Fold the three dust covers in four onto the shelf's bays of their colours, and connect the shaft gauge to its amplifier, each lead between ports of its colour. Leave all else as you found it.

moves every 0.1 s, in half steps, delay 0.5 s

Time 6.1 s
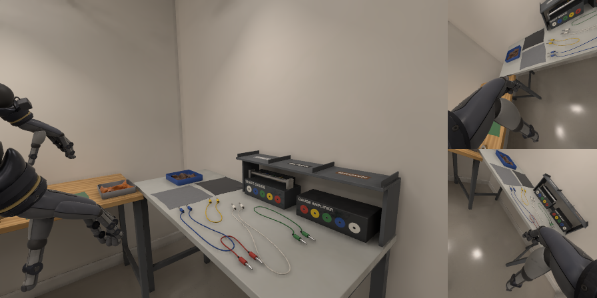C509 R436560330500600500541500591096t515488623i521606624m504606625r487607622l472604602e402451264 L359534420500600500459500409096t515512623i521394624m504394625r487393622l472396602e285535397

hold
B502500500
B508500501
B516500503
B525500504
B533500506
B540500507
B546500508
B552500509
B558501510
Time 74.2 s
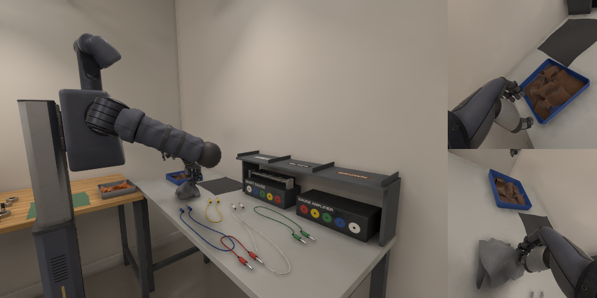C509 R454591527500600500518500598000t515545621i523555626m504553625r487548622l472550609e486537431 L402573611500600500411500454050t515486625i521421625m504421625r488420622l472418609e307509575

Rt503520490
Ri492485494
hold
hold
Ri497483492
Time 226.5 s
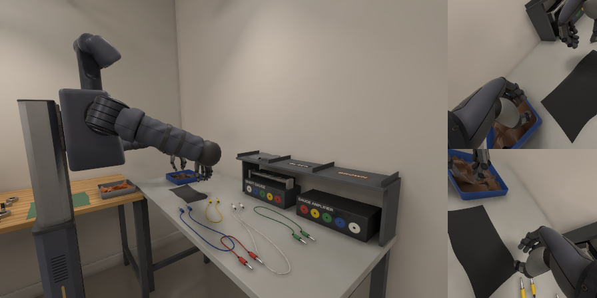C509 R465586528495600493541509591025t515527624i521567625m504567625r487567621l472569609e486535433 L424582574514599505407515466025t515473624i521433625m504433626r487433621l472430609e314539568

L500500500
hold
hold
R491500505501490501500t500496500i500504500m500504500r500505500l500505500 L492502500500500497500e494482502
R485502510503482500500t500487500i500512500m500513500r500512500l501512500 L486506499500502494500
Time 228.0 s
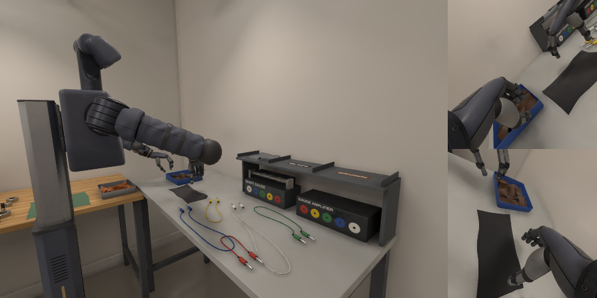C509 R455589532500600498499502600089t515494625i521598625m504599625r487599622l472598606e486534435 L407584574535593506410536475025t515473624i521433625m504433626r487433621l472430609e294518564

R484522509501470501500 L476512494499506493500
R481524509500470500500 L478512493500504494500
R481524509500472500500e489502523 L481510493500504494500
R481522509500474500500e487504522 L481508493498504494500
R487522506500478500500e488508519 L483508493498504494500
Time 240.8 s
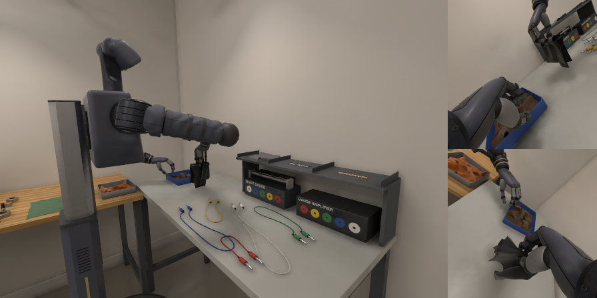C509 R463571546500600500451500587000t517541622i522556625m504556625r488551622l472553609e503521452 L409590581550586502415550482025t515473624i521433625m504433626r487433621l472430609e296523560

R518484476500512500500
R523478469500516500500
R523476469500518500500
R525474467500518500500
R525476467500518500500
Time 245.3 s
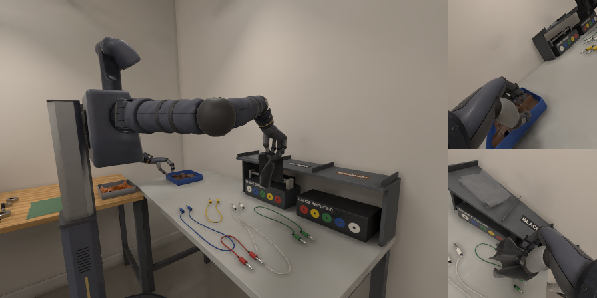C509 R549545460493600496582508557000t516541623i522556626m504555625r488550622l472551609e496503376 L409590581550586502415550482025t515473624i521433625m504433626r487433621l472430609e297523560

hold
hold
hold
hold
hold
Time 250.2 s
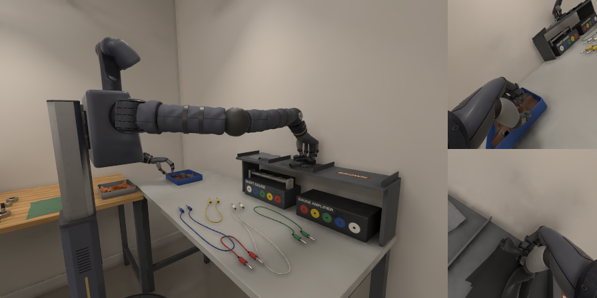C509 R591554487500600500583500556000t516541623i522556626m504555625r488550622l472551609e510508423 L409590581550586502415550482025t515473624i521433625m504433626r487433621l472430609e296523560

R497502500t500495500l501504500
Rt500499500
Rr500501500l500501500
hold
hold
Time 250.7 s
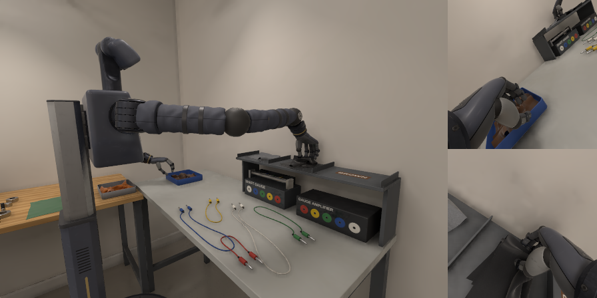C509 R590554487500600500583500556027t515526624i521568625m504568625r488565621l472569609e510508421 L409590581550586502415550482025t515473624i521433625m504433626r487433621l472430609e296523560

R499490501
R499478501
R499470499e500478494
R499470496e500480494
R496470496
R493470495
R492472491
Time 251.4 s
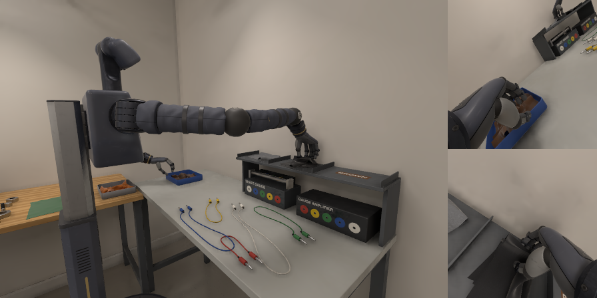C509 R590552487500600500583500556029t515525624i521569625m504569626r487569622l472571609e510507421 L409590581550586502415550482025t515473624i521433625m504433626r487433621l472430609e296523560

R489472488
R488474489
R488480492
R493490495
hold
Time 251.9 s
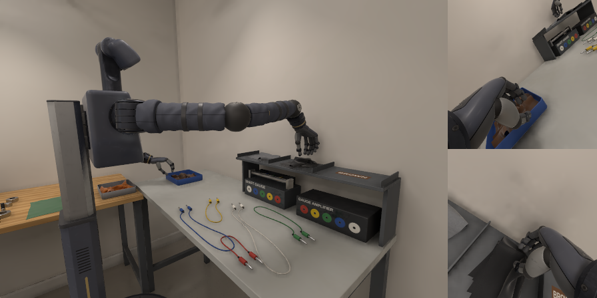C509 R589544485500600499583500556029t515525624i521569625m504569626r487569622l472571609e510503418 L409590581550586502415550482025t515473624i521433625m504433626r487433621l472430609e296523560

hold
hold
R489502502t500496500i500504500m500505500r500505500l500505500
R480504504t500493500i500508500m500508500r500508500l500508500
R477508504t500493500
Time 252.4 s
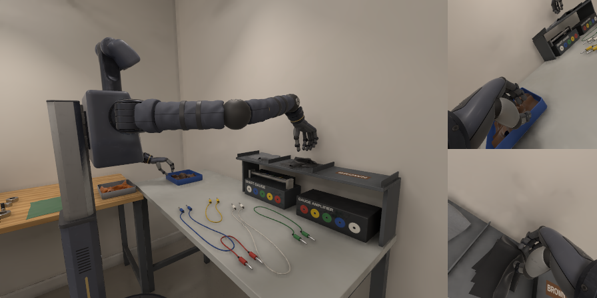C509 R587540484500600500583500556029t515525624i521569625m504569626r487569622l472571609e510502415 L409590581550586502415550482025t515473624i521433625m504433626r487433621l472430609e296523560

R477512504
R477514507i500501500
R478514509
R478516506
R479518503
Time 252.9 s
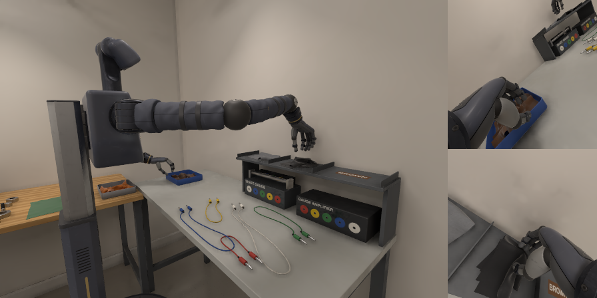C509 R583541484500600500583500556041t515519624i521576625m504576626r487576622l472578609e510503413 L409590581550586502415550482025t515473624i521433625m504433626r487433621l472430609e296523560

R480520502
R480522502
R482528500
R483532499
R495524494e497500487
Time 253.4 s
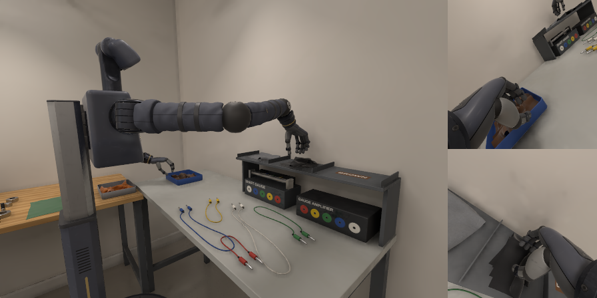C509 R578545486500600500583500556044t515517624i521577625m504577626r487577622l472579609e509504410 L409590581550586502415550482025t515473624i521433625m504433626r487433621l472430609e296523560

R506514489e498496491
R517504480
R520502474
R521500473
R520498474
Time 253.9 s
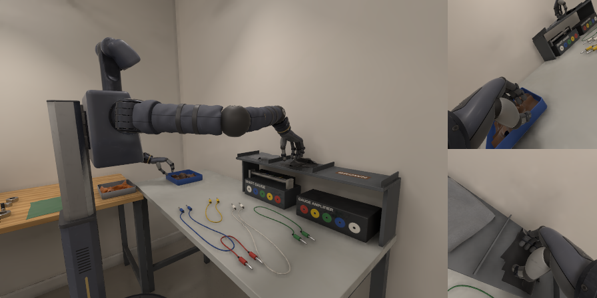C509 R573552486500600500583500556044t515517624i521577625m504577626r487577622l472579609e508507406 L409590581550586502415550482025t515473624i521433625m504433626r487433621l472430609e296523560

R517498477
R517500474
R517500474
R516500475
R515500478
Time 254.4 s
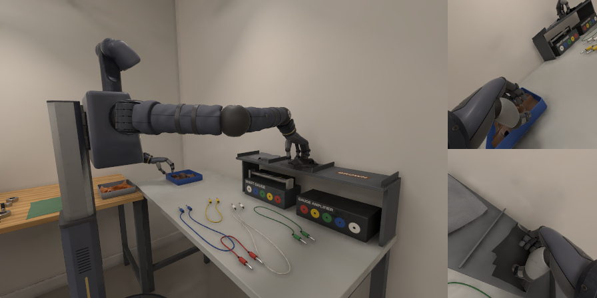C509 R578553480500600500583500556044t515517624i521577625m504577626r487577622l472579609e508507404 L409590581550586502415550482025t515473624i521433625m504433626r487433621l472430609e296523560

R515500478
R514498480
R511498482
R506500489
hold
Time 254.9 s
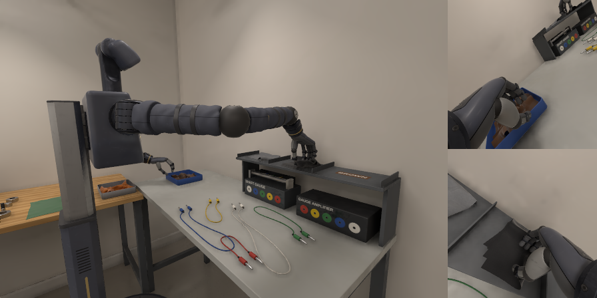C509 R583553473500600500583500556044t515517624i521577625m504577626r487577622l472579609e507507402 L409590581550586502415550482025t515473624i521433625m504433626r487433621l472430609e296523560

R500500500
hold
R500498500
R499486501
R497474503
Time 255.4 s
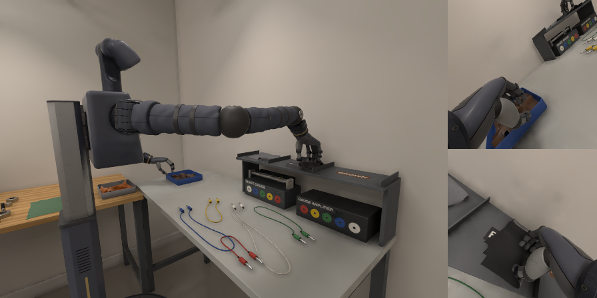C509 R585553470500600500583500556044t515517624i521577625m504577626r487577622l472579609e507507401 L409590581550586502415550482025t515473624i521433625m504433626r487433621l472430609e296523560

R494464502
R490462504
R483462502
R477462501
R476464500
R479472500e495484486
R489484499
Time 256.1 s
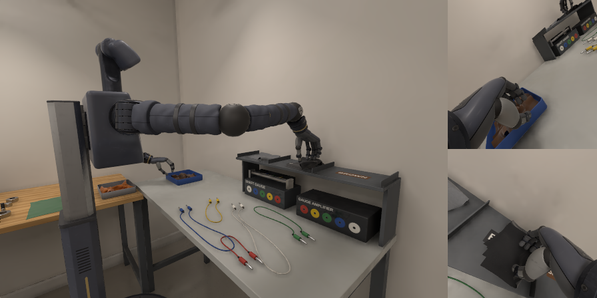C509 R584547470500600500583500556044t515517624i521577625m504577626r487577622l472579609e507505401 L409590581550586502415550482025t515473624i521433625m504433626r487433621l472430609e296523560

hold
hold
R500500500
R501500501
R507504507
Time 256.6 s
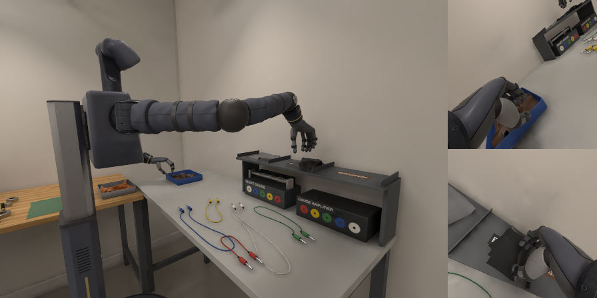C509 R579539470500600500583500556044t515517624i521577625m504577626r487577622l472579609e506502398 L409590581550586502415550482025t515473624i521433625m504433626r487433621l472430609e296523560

R512508513
R517512517500502500500
R523516517
R523518517
R523518517
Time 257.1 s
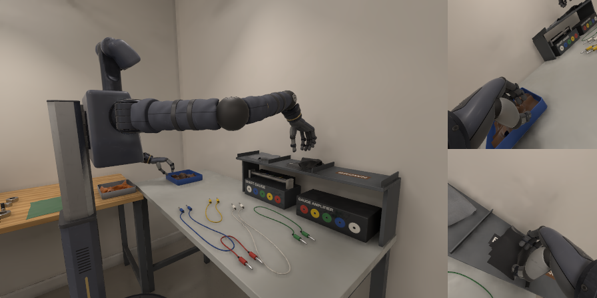C509 R579538471500600500583500556044t515517624i521577625m504577626r487577622l472579609e507502399 L409590581550586502415550482025t515473624i521433625m504433626r487433621l472430609e296523560

R522520515501502499500
R522522515
R521524511500502500500
R521526508
R517528507499502499500
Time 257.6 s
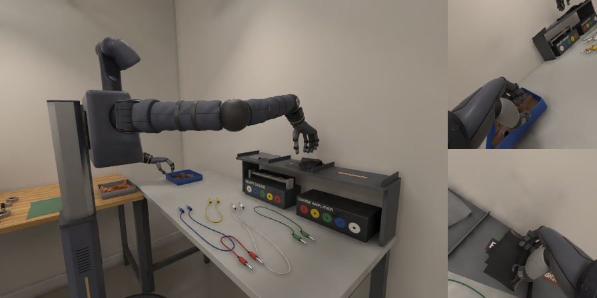C509 R584542475500600500583500555044t515517624i521577625m504577626r487577622l472579609e509503406 L409590581550586502415550482025t515473624i521433625m504433626r487433621l472430609e296523560

R511528503499504499500
R506526500
R501522501
R500512503
R500506500
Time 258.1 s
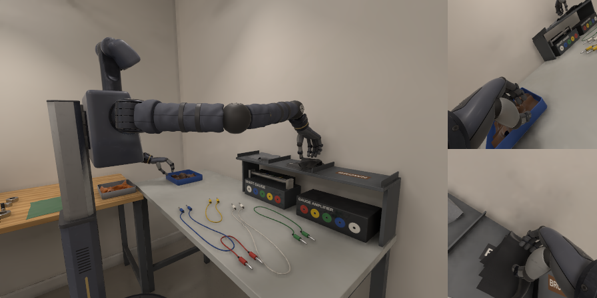C509 R590549478500600500584500554044t515517624i521577625m504577626r487577622l472579609e510506414 L409590581550586502415550482025t515473624i521433625m504433626r487433621l472430609e296523560

hold
hold
hold
hold
R497500503500498500500
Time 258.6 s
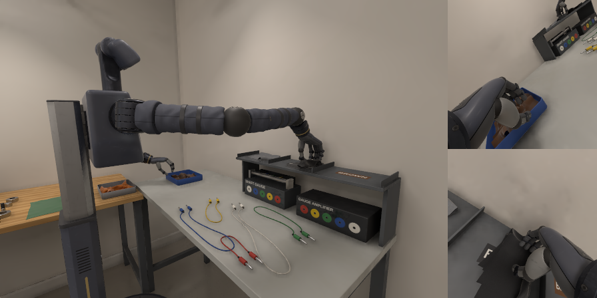C509 R591554479500600500585500553044t515517624i521577625m504576625r487577622l472579609e510508415 L409590581550586502415550482025t515473624i521433625m504433626r487433621l472430609e296523560

R493500507500496500500
R491500508501494501500
R491500508501494501500
R494500508500496500500
R494500508500496500500
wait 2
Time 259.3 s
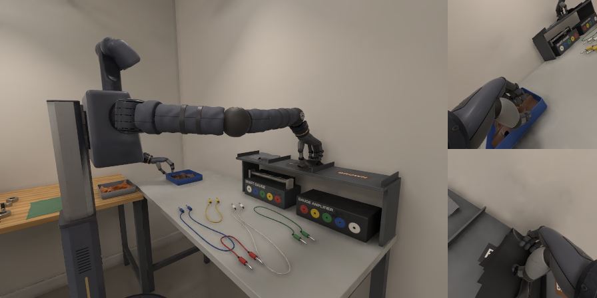C509 R590554480500600500584500555044t515517624i521577625m504576625r487577622l472579609e509508414 L409590581550586502415550482025t515473624i521433625m504433626r487433621l472430609e296523560

hold
hold
R497502503502500496500
R493502507505500493500
R491502508
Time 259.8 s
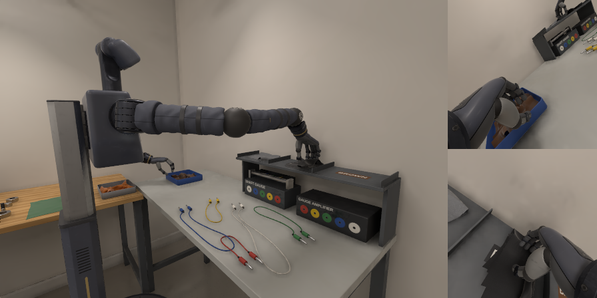C509 R589554481500600500582500557044t515517624i521577625m504577625r487577622l472579609e509508414 L409590581550586502415550482025t515473624i521433625m504433626r487433621l472430609e296523560

R491502508
R489502512e500496500
R488502513e500494500
R489500512e500498500
R493500507e500500500
R497500503e501500501
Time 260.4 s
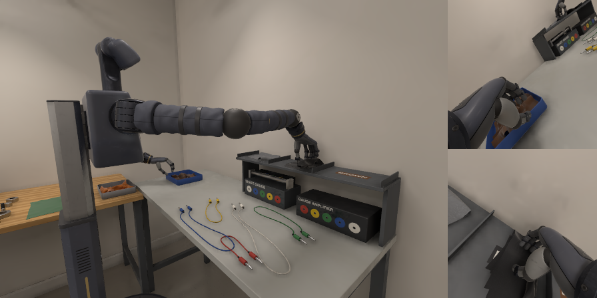C509 R587554483503600502582496557044t515517624i521577625m504577625r487577622l472579609e509509412 L409590581550586502415550482025t515473624i521433625m504433626r487433621l472430609e296523560

Rt501500500e501500501
hold
hold
R500486500
R500472500
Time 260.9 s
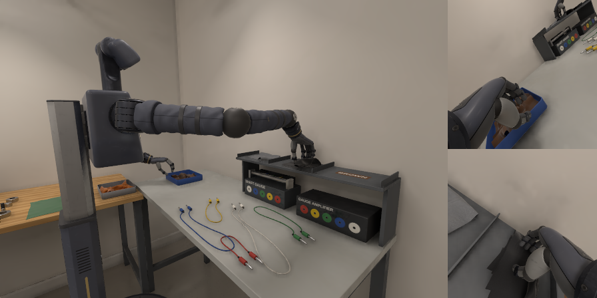C509 R585555485503600502582496557044t515517624i521577625m504577625r487577622l472579609e509508412 L409590581550586502415550482025t515473624i521433625m504433626r487433621l472430609e296523560

R499464499
R495464497500498500500
R485462492
R472464487500496500500
R464468484500496500500
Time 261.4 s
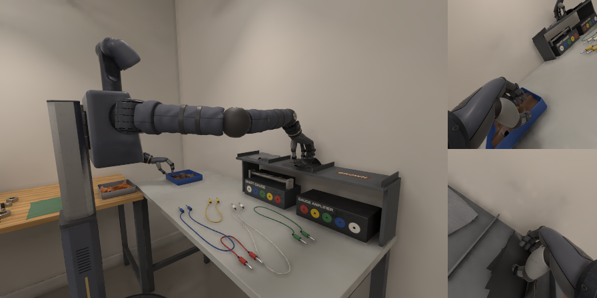C509 R585552485503600502582496557044t515517624i521577625m504577625r487577622l472579609e509507412 L409590581550586502415550482025t515473624i521433625m504433626r487433621l472430609e296523560

R458474483500496500500
R460482488500496500500e492486461
R461488492499494501500e491488468
R459488493499494501500
R459490493501496501500
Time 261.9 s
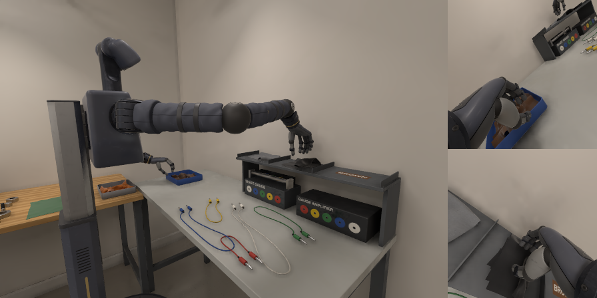C509 R580543483503600502580496559044t515517624i521577625m504577625r487577622l472579609e508504406 L409590581550586502415550482025t515473624i521433625m504433626r487433621l472430609e296523560

R461494495501496501500
R465496496500496500500
R479498497
hold
hold
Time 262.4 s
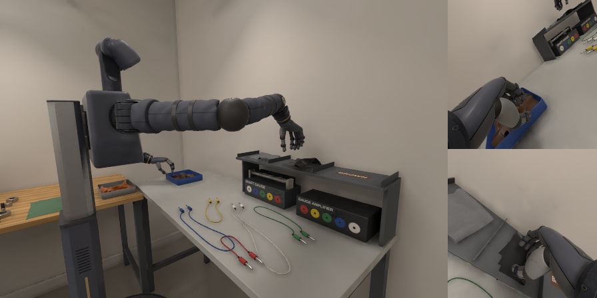C509 R570539481503600502578496563044t515517624i521577625m504577625r487577622l472579609e507502399 L409590581550586502415550482025t515473624i521433625m504433626r487433621l472430609e296523560

hold
R474502510500496503500
R447502518500494500500
R432504523500492500500
R428504524500490500500
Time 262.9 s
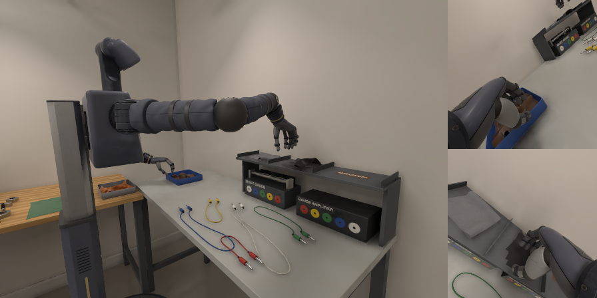C509 R564538480503600502577496564044t515517624i521577625m504577625r487577622l472579609e505502394 L409590581550586502415550482025t515473624i521433625m504433626r487433621l472430609e296523560

R426506525500490500500
R423506525500490500500
R420508528499490501500e500496497
R417508533500490503500
R420510542500490503500
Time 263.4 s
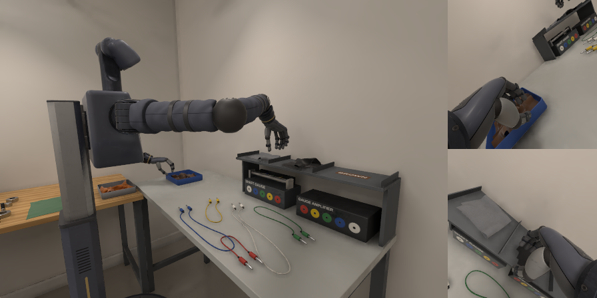C509 R551539485503600502573496568044t515517624i521577625m504577625r487577622l472579609e504503392 L409590581550586502415550482025t515473624i521433625m504433626r487433621l472430609e296523560

R422512551500490500500
R422516556499490501500
R423520558499490501500
R427526557499492501500e515504556
R430532554499492501500
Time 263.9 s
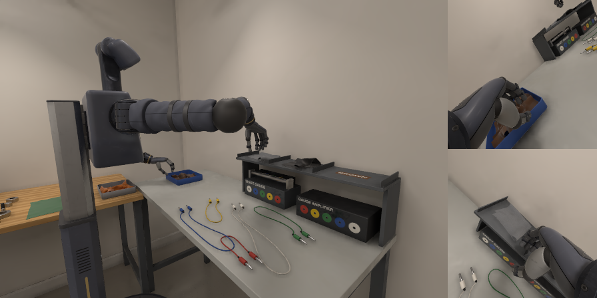C509 R530541493502600503566497575044t515517624i521577625m504577625r487577622l472579609e505503393 L409590581550586502415550482025t515473624i521433625m504433626r487433621l472430609e296523560

R432534553499492501500
R433538554499492501500
R436540554499492501500
R440542553499492501500
R447540552501494501500
